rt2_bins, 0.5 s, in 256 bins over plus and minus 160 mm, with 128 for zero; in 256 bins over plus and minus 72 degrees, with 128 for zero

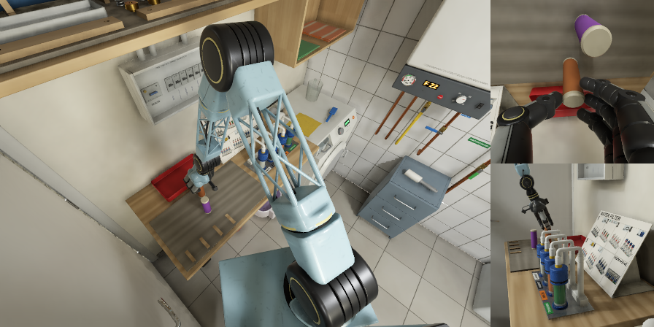R 629 309 159, 28 26 -92, -52 85 8, 34, tips 0 -27 175, 30 20 176, 0 30 178, -30 20 176. Camera 15 190 1045, 61 -12 -78, -19 -98 0

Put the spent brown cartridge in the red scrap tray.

0 160 149 147 128 128 128 223 128 128 128 128 128 128 128 128 128 128 128 128
